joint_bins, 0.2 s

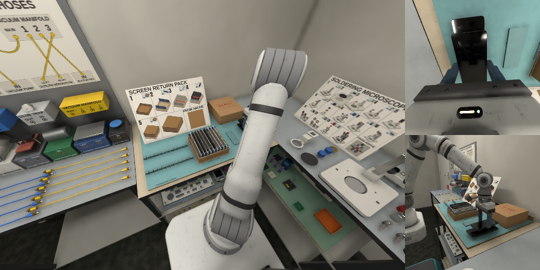R joints 45 29 99 0 53 -44, 446 -378 64, 0 0 -100, 0 100 0, 67. Torso joints 380. Base. Head -23 46. Camera -2 119 612, 64 -27 -72, -39 -92 0

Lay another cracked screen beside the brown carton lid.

128 127 127 128 129 128 142 128 128 128 128 128 128
